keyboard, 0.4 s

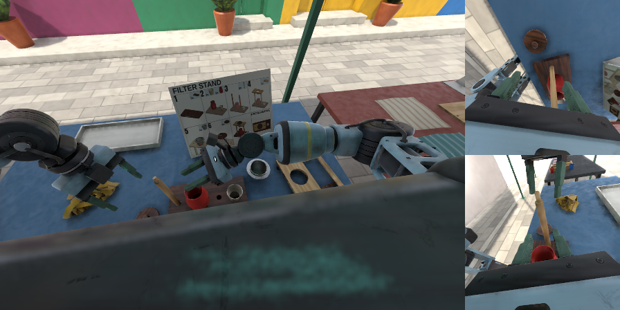R -131 415 196, -87 37 -33, -37 -4 93, 40. L -288 395 156, 25 96 -9, 35 -1 94, 85. Base. Camera 597, 0 83 56, 100 0 0

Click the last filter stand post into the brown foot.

R> d77 f15 w12 i12 q9 l6 x5
